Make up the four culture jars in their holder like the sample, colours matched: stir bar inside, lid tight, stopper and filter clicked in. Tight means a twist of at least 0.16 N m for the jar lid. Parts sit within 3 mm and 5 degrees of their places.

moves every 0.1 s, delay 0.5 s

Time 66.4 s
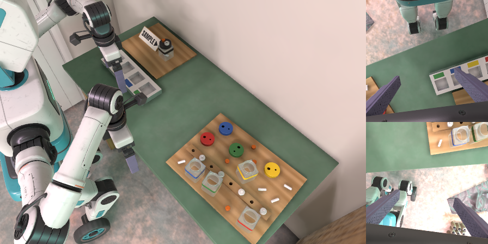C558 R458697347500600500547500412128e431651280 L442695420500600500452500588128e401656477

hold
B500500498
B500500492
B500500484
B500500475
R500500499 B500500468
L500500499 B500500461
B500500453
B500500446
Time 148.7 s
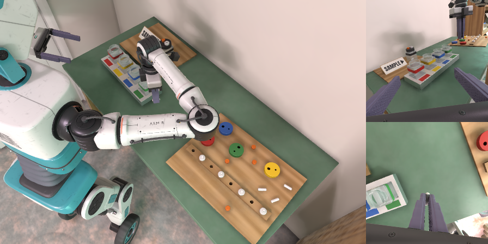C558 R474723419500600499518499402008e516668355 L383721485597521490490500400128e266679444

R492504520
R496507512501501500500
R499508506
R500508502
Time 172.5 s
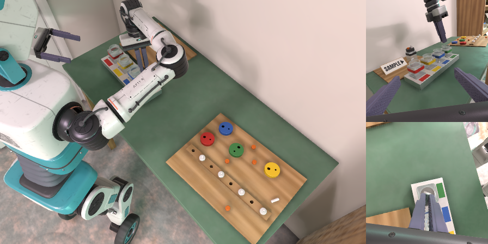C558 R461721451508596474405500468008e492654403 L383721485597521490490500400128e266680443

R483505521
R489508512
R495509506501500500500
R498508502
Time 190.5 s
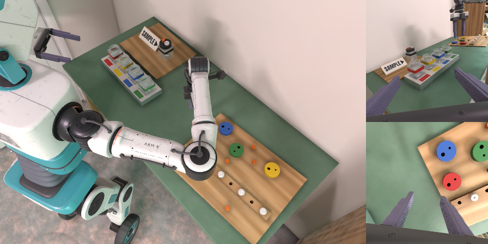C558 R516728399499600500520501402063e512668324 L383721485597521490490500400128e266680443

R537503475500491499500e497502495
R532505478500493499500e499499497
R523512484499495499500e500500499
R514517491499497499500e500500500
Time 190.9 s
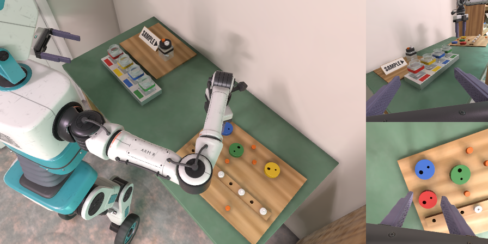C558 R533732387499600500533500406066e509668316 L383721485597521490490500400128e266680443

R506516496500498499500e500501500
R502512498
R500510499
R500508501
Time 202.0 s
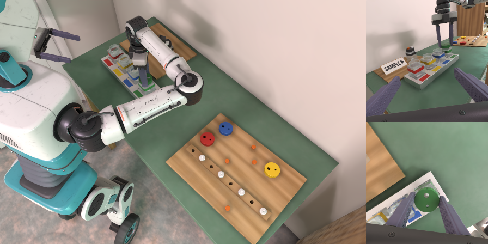C558 R463728447500600500484500401056e506668386 L383721485597521490490500400128e266681443

R500502500500534500500
R500502500500534500500
R500502500500534500500
R500502500500534500500
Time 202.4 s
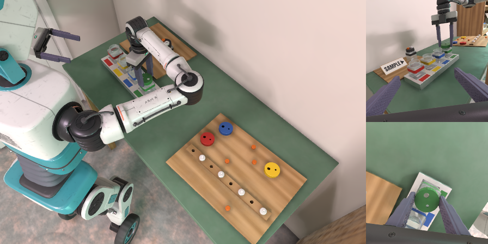C558 R463728447500600500443500418056e507667386 L383721485597521490490500400128e266680443

R500502500500534500500
R500502500500534500500e500497499
R500502500500534500500
R500502500500535500500
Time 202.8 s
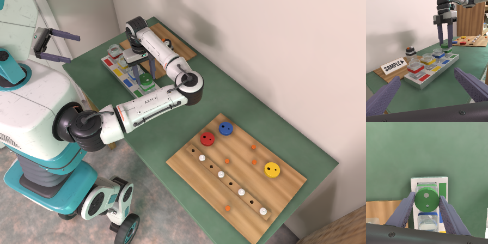C558 R463729446500600500410500457056e507667386 L383721485597521490490500400128e266680443

R500502501500534500500
R500501501500533500500
R500501501500531500500
R501501500500525500500
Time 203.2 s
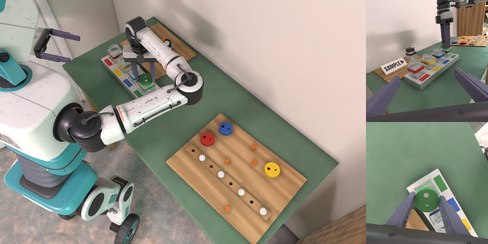C558 R463729446500600500400500507056e507667386 L383721485597521490490500400128e266681443

R501500500500519500500
R501500500500511500500
hold
hold
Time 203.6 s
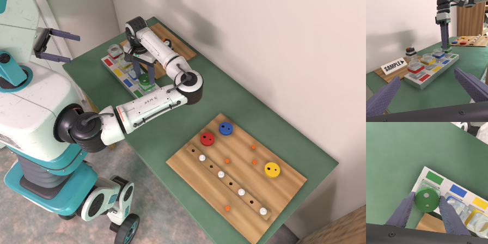C558 R463729447500600500416500555056e506666386 L383721485597521490490500400128e266681443

R500500500501506500500
R499501500500513500500
R499501501500520500500
R500501501500525500500
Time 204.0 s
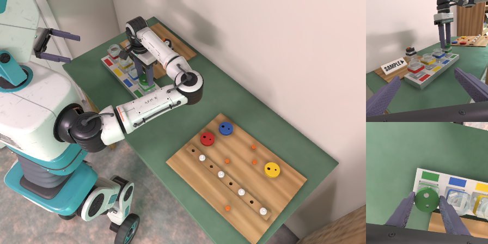C558 R463729447500600500432500573056e506666386 L383721485597521490490500400128e266681443

R500501501500529500500
R500501501500531500500
R500501501500532500500e500496500
R500501501500532500500
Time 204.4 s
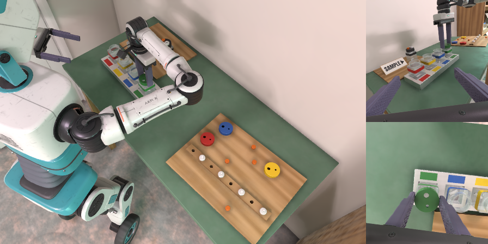C558 R463729446500600500442500581056e507667386 L383721485597521490490500400128e266681443

R500501501500532500500
R500502500500532499500
R501502500500531499500
R501502500500529500500
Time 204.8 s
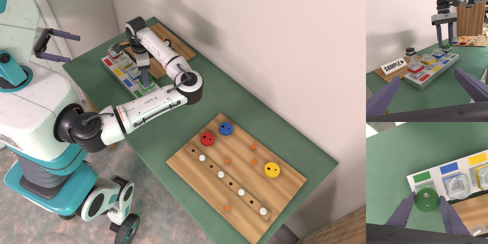C558 R463729447500600500483500598056e506667386 L383721485597521490490500400128e266681443

R500501500500524500500
R500501501500517500500
R500501500500509500500
hold
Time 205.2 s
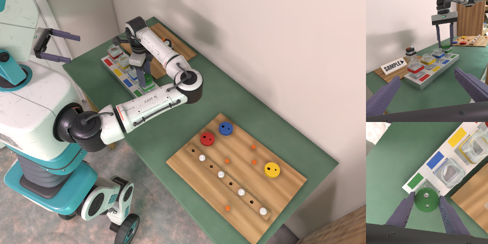C558 R463729447500600500536500593056e506665386 L383721485597521490490500400128e266681443

hold
R500501500500500500510
hold
hold
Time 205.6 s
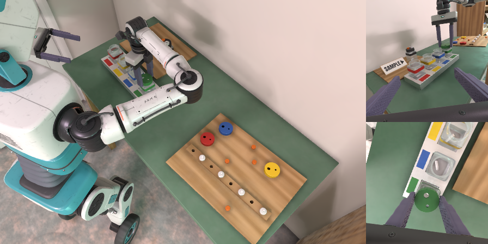C558 R463729447500600500560500580056e506665386 L383721485597521490490500400128e266681443

hold
hold
hold
R500500501500490500500
R500500501500480500500
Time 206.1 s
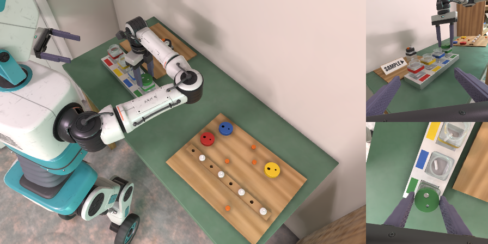C558 R463729447500600500560500580067e506665386 L383721485597521490490500400128e266681443

R500500500500470500500
R500500500500461500500
R500501500500456500500
R500501500500453500500e501499498
R500501499500452500500e501498498
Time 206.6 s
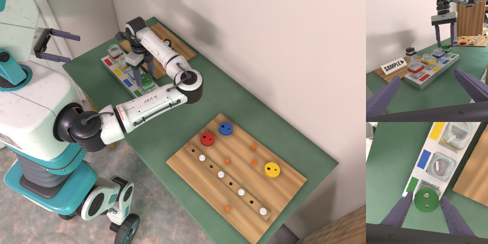C558 R463729447500600500551500586066e506666386 L383721485597521490490500400128e266681443

R500500499500452500500
R500500500500452500500
R500500500500452500500
R500499500500452500500
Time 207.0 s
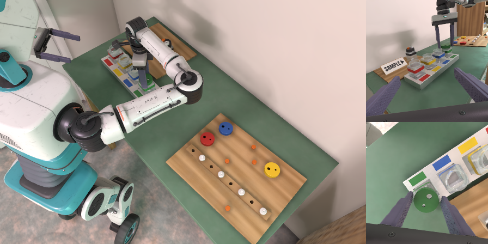C558 R462730447500600500495500600066e506666386 L383721485597521490490500400128e266681443

R500500500500452500500
R500500500500452500500
R500500500500452501500
R500500500500452501500e501498498
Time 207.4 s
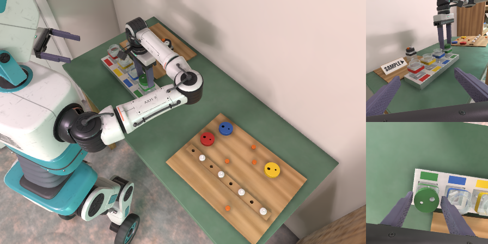C558 R463730447500600500429500571066e506666386 L383721485597521490490500400128e266681443

R500500500500453500500
R500500500500452500500
R500500500500452500500
R501500500500452500500
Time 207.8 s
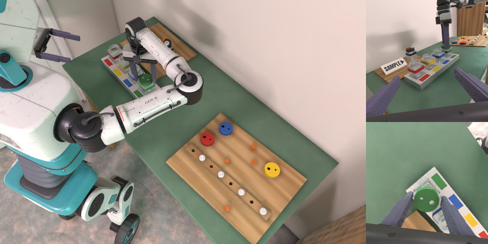C558 R462729447500600500400500506066e506667386 L383721485597521490490500400128e266681443

R501500500500452500500
R500500500500452500500
R500500500500452500500
R500500500500452500500e500498500
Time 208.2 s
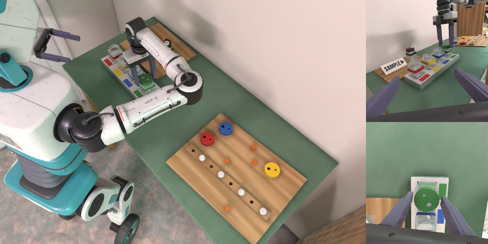C558 R462729447500600500422500438066e506667386 L383721485597521490490500400128e266681443

R500500500500453500500e500497500
R500500500500455500500
R500501500500458500500
R500500500500465500500
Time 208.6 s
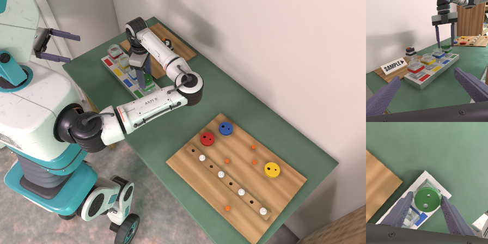C558 R463729447500600500483500402066e506668386 L383721485597521490490500400128e266681443

R500500500500474500500
R500500499500486500500
hold
hold
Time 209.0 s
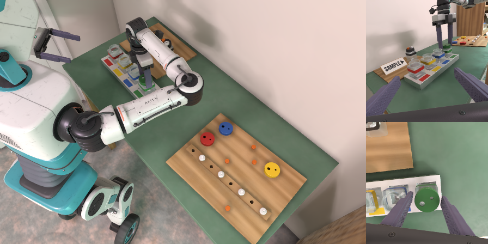C558 R463729447500600500550500413066e506668386 L383721485597521490490500400128e266680443

hold
R500500500500500500497
hold
hold
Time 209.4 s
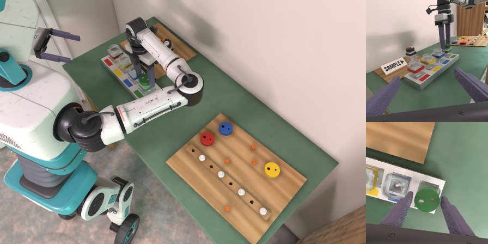C558 R463729446500600500575500434066e507668386 L383721485597521490490500400128e266681443

R500500500500500500497
hold
R500500500500500500497
hold
R500500500500500500497
hold
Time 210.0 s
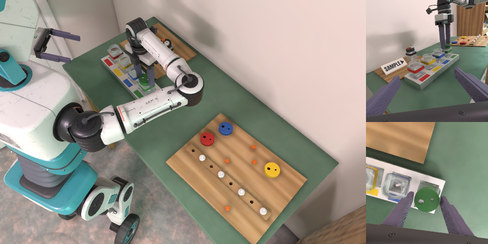C558 R463729446500600500575500434063e507668386 L383721485597521490490500400128e266680443

R500501500500500500497
hold
hold
hold
